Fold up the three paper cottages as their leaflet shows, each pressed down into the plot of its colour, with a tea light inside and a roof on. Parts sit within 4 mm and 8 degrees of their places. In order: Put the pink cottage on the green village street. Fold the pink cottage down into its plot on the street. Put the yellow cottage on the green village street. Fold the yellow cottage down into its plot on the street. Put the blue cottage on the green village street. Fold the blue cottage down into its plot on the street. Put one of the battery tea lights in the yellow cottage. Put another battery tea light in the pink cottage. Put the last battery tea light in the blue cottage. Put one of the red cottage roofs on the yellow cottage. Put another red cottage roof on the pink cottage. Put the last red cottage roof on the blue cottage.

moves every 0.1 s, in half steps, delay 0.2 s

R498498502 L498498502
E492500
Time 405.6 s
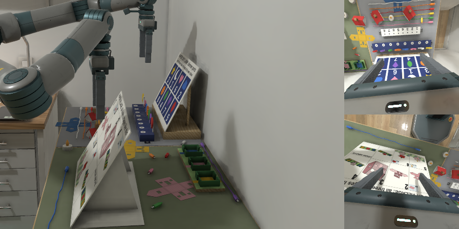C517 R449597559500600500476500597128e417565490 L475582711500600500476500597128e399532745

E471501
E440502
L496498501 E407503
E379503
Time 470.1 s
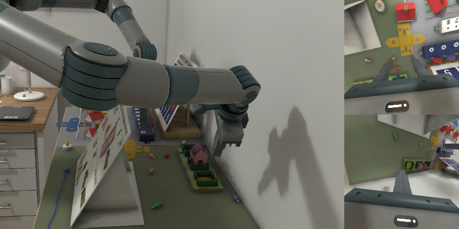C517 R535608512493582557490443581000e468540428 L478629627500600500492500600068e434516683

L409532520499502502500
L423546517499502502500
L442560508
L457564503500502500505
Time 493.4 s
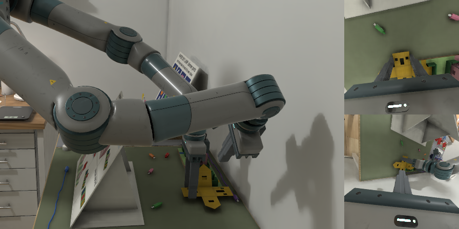C517 R536603492486576564483435574000e462562435 L521652540500600500487500599057e463549592

L494498508
hold
hold
hold
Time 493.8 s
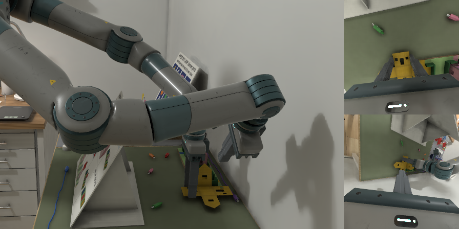C517 R536603492486576564483435574000e462562435 L521652541500600500487500599057e463549593

hold
hold
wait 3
L498498506
hold
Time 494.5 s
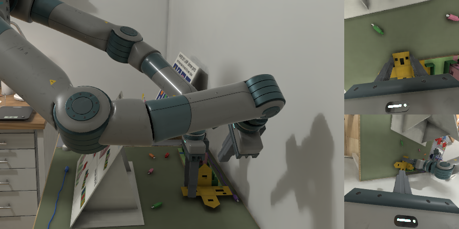C517 R536603492486576564483435574000e462562435 L521652541500600500487500599057e463549594

hold
hold
hold
hold
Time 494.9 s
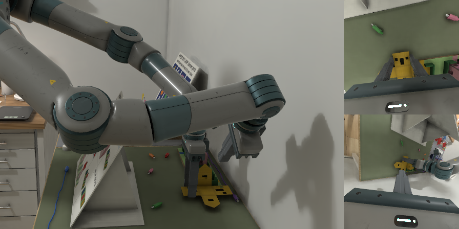C517 R536603492486576564483435574000e462562435 L521652542500600500487500599057e463549594

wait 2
L496494500
L497492497
L499488493499498497500
L498484488
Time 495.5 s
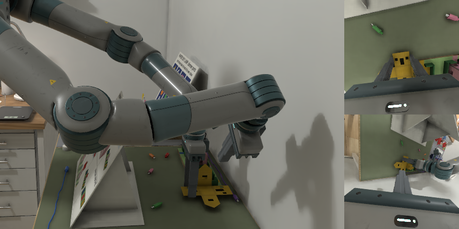C517 R536603492486576564483435574000e462562435 L521652542500600500487500599057e463549594

L499476491
L498468495
L497466501
L497468507
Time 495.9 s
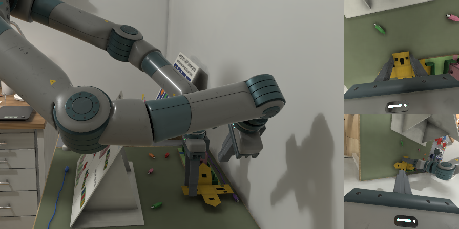C517 R536603492486576564483435574000e462562435 L522650540501600500486500599057e464547594

L498476519
L497486527
L498494536
L501498539
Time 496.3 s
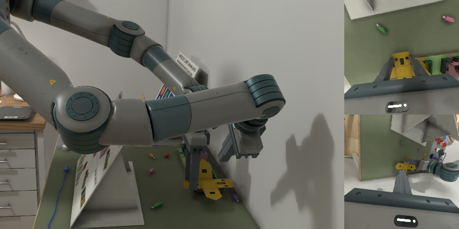C517 R536603492486576564483435574000e462562435 L522645541501600500486500599057e465544597

L500498541
L500498541
L498498540
L498498540
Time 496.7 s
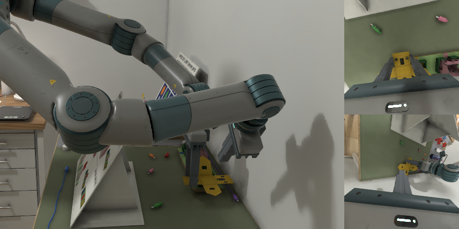C517 R536603492486576564483435574000e462562435 L522645546501600500486500599057e465543602

L499498539
L499498532
L498498525
L498498519
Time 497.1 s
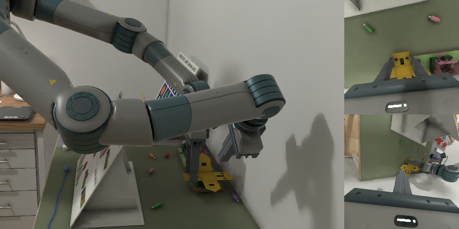C517 R536603492486576564483435574000e462562435 L522645553501600500486500599057e465543608

hold
hold
hold
L497498503
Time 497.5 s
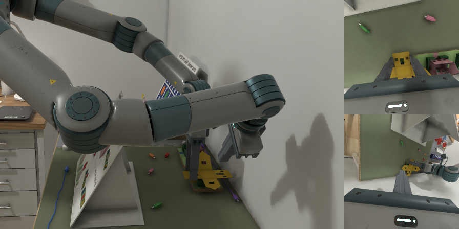C517 R536603492486576564483435574000e462562435 L523645556501600500486500599057e465543611

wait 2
L497498503
L496498505
L495498507
L495498511
L494500513500502500500
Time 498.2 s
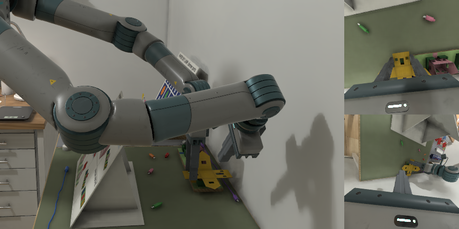C517 R536603492486576564483435574000e462562435 L522645557501600500486500599057e465543611

L494500515
L494502515e503500499
L494502513499500502500
L495502511
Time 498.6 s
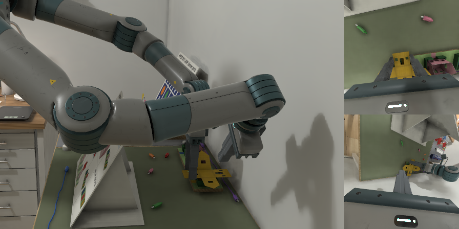C517 R536603492486576564483435574000e462562435 L522646558501600500487500599057e465542613

L494504508
hold
L497504503
hold
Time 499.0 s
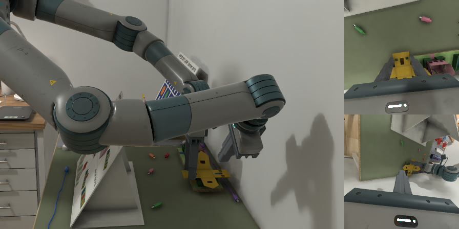C517 R536603492486576564483435574000e462562434 L522646560500600500487500599057e465542613

hold
L497498501
hold
hold
L497498501
L499500502
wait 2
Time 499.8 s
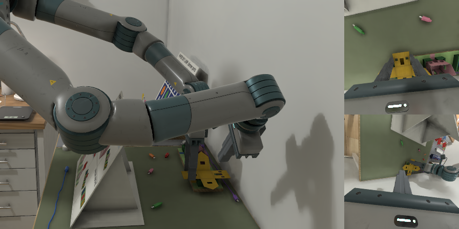C517 R536603492486576564483435574000e462562434 L522647560500600500487500599057e465543613

hold
L497496501500500500510
hold
hold
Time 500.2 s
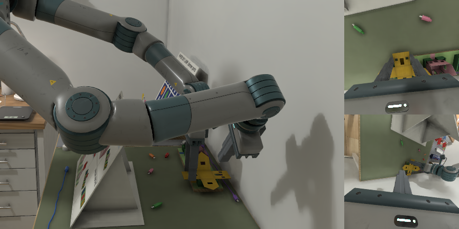C517 R536603492486576564483435574000e462562434 L522647560500600500487500599057e465543613

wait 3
L497496501
L497492501501502498500
L497486501
L498480504501500498466
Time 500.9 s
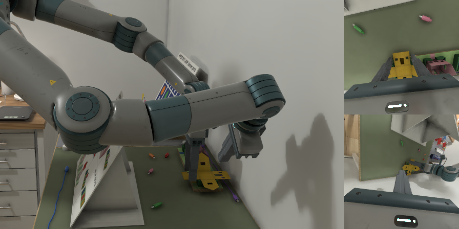C517 R536603492486576564483435574000e462562434 L522647560499600500487500599067e465543613

L505478504
L514478504500500500460
L522484505500500500485
L528490506500500500495
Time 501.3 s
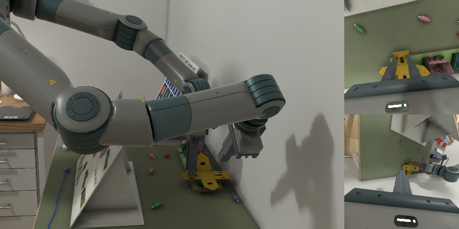C517 R536603492486576564483435574000e462562434 L523644560500600500487500599022e466541614

L530496506
L530500506500500500497
L532502507
L530502506
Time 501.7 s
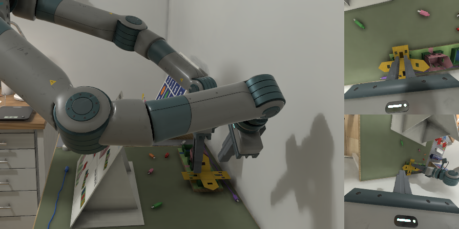C517 R536603492486576564483435574000e462562434 L528643561500600500487500599013e466541610

L528504506
L523504503
L514504504
L506504502501500498503
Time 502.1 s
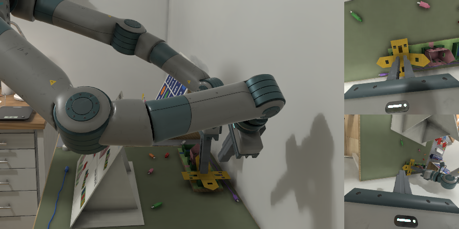C517 R536603492486576564483435574000e462562434 L533644561499600500487500599013e465544604

L501504503
hold
L497498503501500498496
hold
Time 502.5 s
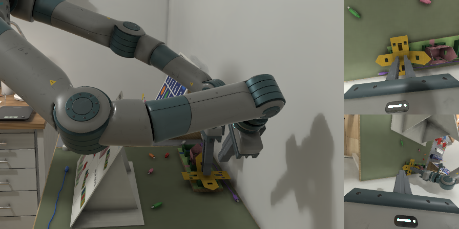C517 R536603492486576564483435574000e462562434 L535645561500600500487500599016e465545599

hold
hold
hold
hold
hold
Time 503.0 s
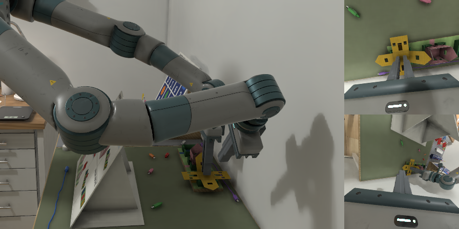C517 R536603492486576564483435574000e462562434 L535645561500600501487499599012e465545599

hold
hold
hold
L495496502
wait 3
L495498502
hold
L495500502
L495502502498500499503
L495502502
L494504504497500501496
L494504504
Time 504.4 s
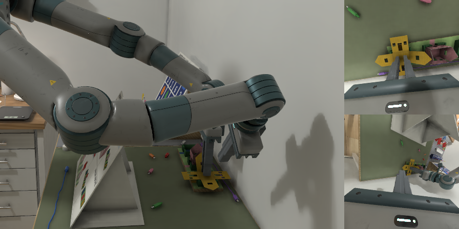C517 R536603492486576564483435574000e462562434 L535646561500600500487500599015e465545600

L495504502
L495502502
L495502502
L495502502
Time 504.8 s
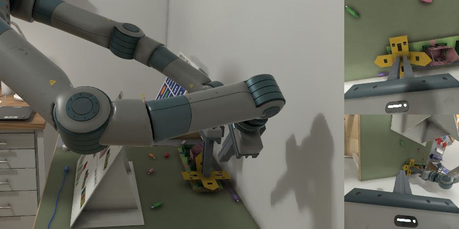C517 R536603492486576564483435574000e462562434 L535647562500600500487500599011e464546599

L495504502
L495506502
L496508500
L495510502
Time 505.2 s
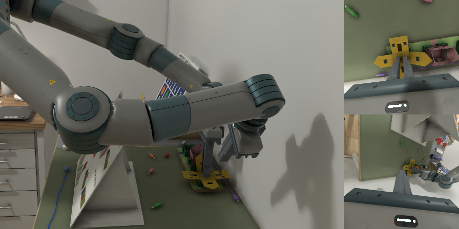C517 R536602492486576564483435574000e462562434 L535647562500600500487500599011e464547599

L495512502
L495514502
L495516502
L495516502
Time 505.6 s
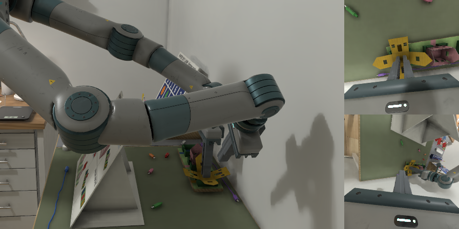C517 R536602492486576564483435574000e463562435 L535648562500600500487500599011e464547598

L495514502
L495514502
L497516503
L497518503
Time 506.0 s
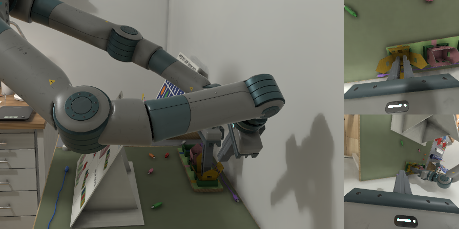C517 R536602492486576564483435574000e463562435 L535649562500600500487500599011e464548596

L497520503
L495520502
L496510500
R495496502500500500500 L495502502
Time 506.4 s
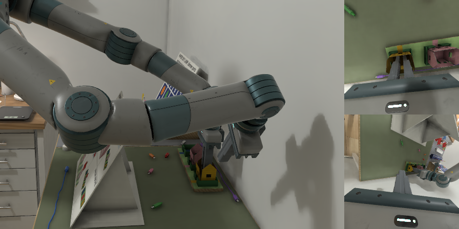C517 R537603492486576564483435574000e463562435 L535652562499600500487500599011e463550594

L492502503
hold
R499498502
hold
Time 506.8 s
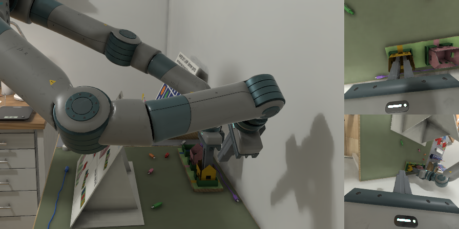C517 R536602492485576564483435574000e463562435 L535652562500600500487500599011e462551592

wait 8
L492504503
L492506503
hold
L492508503
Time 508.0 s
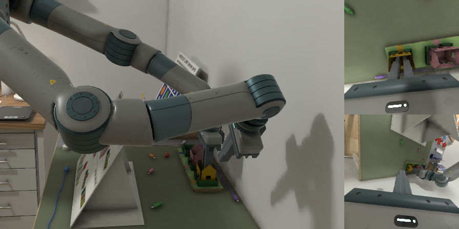C517 R536602492485576564483435574000e463562435 L535652562500600500487500599011e462551592

hold
hold
hold
hold
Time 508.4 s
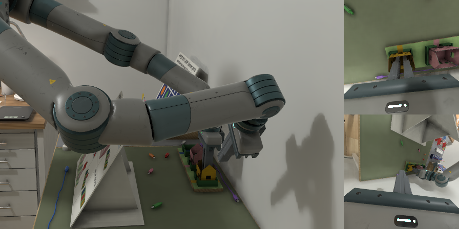C517 R536602492485576564483435574000e463562435 L535652562500600500487500599011e462551591

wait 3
L492498503
L492484503
L490460502
L493432501
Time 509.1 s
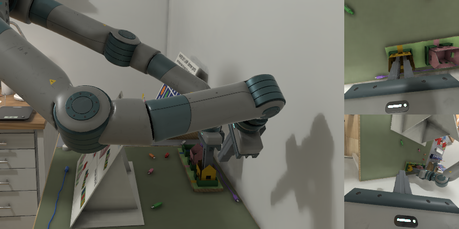C517 R536603492485576564483435574000e463562435 L535652562500600500487500599011e462551591

L492404503
L492390503500500500500
L484390506
L473402512500500500506
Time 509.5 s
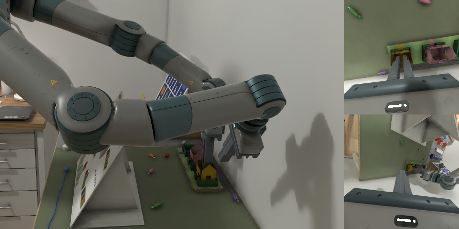C517 R537603492485576564483435574000e463562435 L535642562500600500487500599011e465544601

L450426526
L425450544500500500506
L407470554
L399480559499500502506
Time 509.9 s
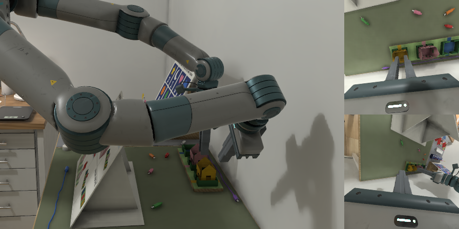C517 R537603492485576564483434574000e463562435 L530627564501600500487500599023e467532614

L395486562
L398488565500500504505e474474596
L409492576
L423494589501500503506
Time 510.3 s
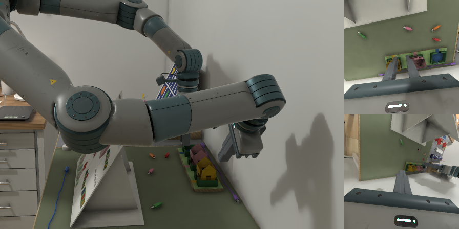C517 R536602492485576564483434574000e463562435 L515624573502600500487500599034e465526633

L437496601499500502500
L446498610499498502505
L451498614
L453500615499500502505
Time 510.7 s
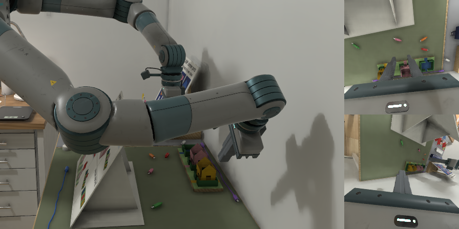C517 R537603492485576564483434574000e463562435 L503623587501600500487500599045e459522650

L454500613e445490583
L454500613500500500505
L452498612
L450500611502500501505
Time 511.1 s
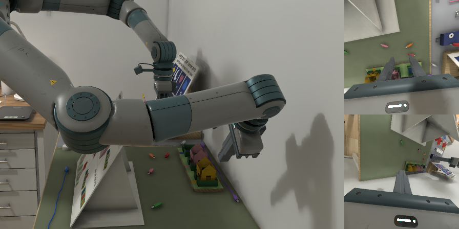C517 R537602492485576564483435574000e463562435 L496623605501600500487500599055e449520666

L447500608
L442500604
L431500595
L419500583
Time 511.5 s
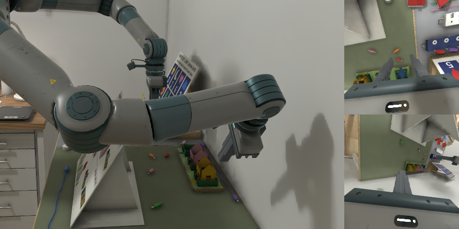C517 R536603492485576564483435574000e463562435 L489623621501600500487500599060e438519679

L409500574e417494562
L405498570500500500504
L404498572
L401500573
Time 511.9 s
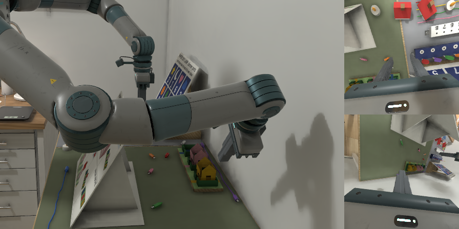C517 R537602492485576564483435574000e463562435 L475623637501600500487500599061e424518691

L401502573
L402502571
L404502572
L405500570499500502503
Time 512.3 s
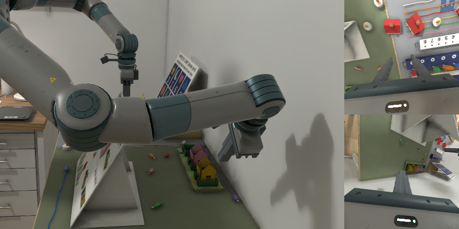C517 R536603493485576564483435574000e463561435 L462624647501600500487500599064e407517701

L405498568
L404498566
L404496567
L401498569502500501503
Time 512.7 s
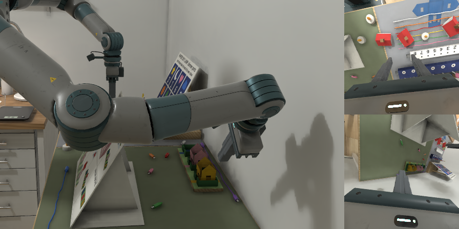C517 R536602493485576564483435574000e463561435 L444624661501600500487500599067e387517708

L401498569
L400502566
L399504563e372506495
L398508561
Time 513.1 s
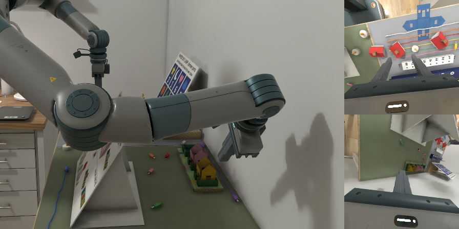C517 R536602493485576564483435574000e463561435 L431624670501600500487500599070e366517711

L397510558
L396510555
L396510555e384498472
L396510555
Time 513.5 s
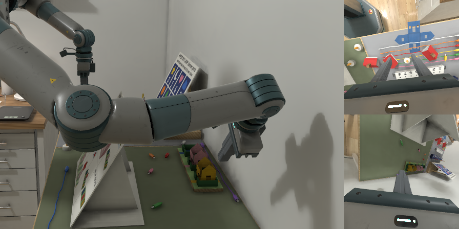C517 R536602493485576564483435574000e463562435 L414625681500600500487500599070e344518709

L396512555
L397516552
L415532542e448480480
L436552531e496474498
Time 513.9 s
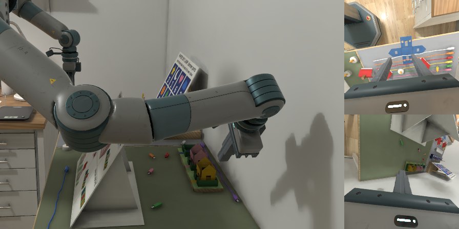C517 R536602493485576564483435574000e463562435 L396627691500600500487500599070e325517704

Re503494503 L462568517e540476517
L481574509e568482525
L490564502
L494548499
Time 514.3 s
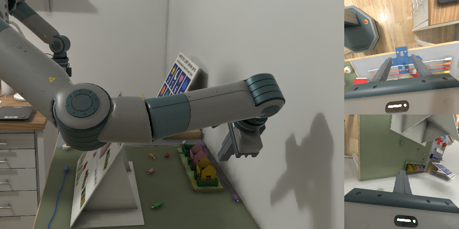C517 R536602493485576564483435574000e463561435 L386636696500600500487500599070e320513702

L494528498
hold
hold
hold
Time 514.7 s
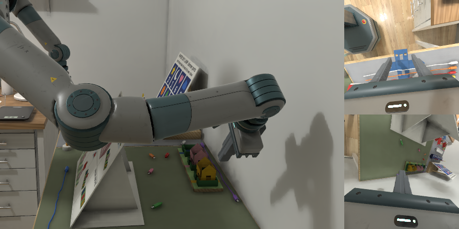C517 R537602493485576564483435574000e463561435 L385644696500600500487500599070e328513705

hold
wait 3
L500498496
L502500494
hold
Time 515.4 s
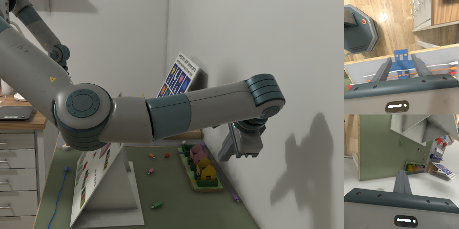C517 R536602493485576564483435574000e463561435 L385644696500600500487500599070e329513706

hold
hold
hold
L498500499
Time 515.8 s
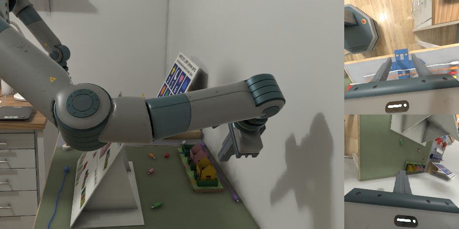C517 R536602493485576564483435574000e463561435 L386645696500600500487500599070e330513706

L498502499
L498508499
L499514497500502500500
L497520497
Re504498502 L496524498500504500500e531504509
